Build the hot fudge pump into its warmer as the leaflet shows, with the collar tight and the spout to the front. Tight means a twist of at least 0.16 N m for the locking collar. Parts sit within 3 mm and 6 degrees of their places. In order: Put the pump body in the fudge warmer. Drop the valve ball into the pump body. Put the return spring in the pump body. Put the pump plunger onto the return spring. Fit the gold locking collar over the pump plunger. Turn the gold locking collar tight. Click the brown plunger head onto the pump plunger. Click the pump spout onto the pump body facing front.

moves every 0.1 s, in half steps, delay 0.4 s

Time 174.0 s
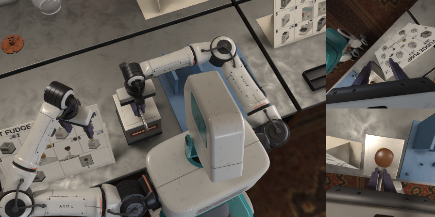C564 R482816402502600496594500535018e553748425 L437776366500600500404500527063e409737302

R500500500
hold
hold
hold
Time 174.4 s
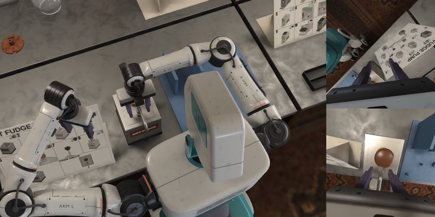C564 R482817402502600496594499535058e553748425 L437776366500600500404500527063e409737302

hold
R500482500
R500462502
R500446498
R501434494
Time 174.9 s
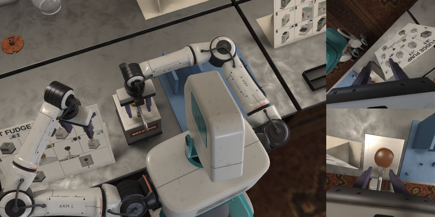C564 R482816402502600496594499535064e553748425 L437776366500600500404500527063e409737302

R501432496
R500434500
R510442504
R521452506500502500500
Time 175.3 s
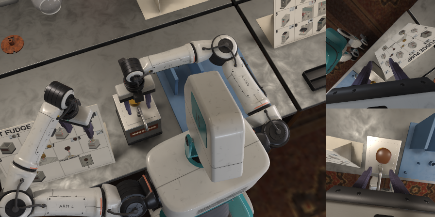C564 R482807402502600496594499535064e553745424 L437776366500600500404500527063e409737302

R541464509500504500500
R557474512500504500500e554482515
R565482509500504500500
R570488508502504500500
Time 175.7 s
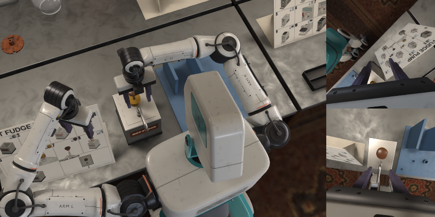C564 R484792403502600496594499535064e555737423 L437776366500600500404500527063e409737302

R569492510502504500500
R569494512500504498500
R569492512500504498500
R569490512500504498500
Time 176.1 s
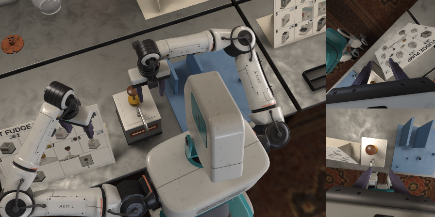C564 R499787405501600497595500532064e569734427 L437776366500600500404500527063e409738302

R567488512500504498500
R565488513500504500500e565496501
R566488516502504500500
R566488516500504498500e566494491
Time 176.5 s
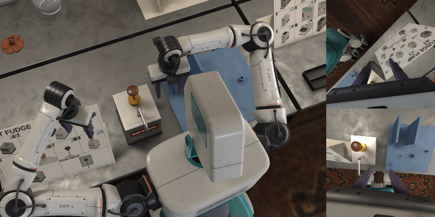C564 R512786408501600498596500529064e580735430 L437776366500600500404500527063e409738302

R553490511500504498500e553486485
R534492506
R516496503
hold
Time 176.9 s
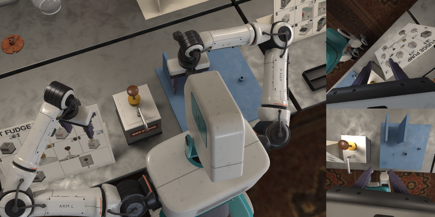C564 R529783411500600499597500525064e599734430 L437776366500600500404500527063e409737302

hold
hold
hold
hold
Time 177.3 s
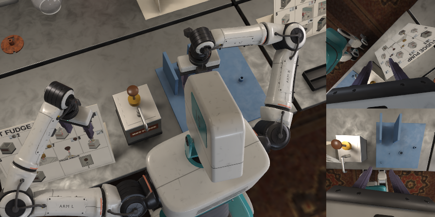C564 R533782412501600499597500524064e604733428 L437776366500600500404500527063e409737302

hold
hold
hold
hold
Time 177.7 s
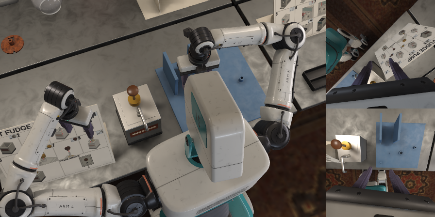C564 R533782412501600499597499524064e604733428 L437776366500600500404500527063e409737302

hold
hold
hold
hold
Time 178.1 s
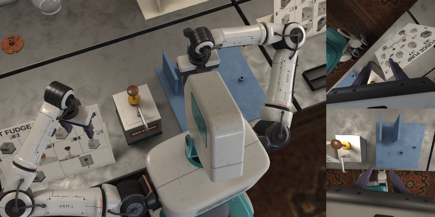C564 R533782412501600499597499524064e604733428 L437776366500600500404500527063e409737302

done
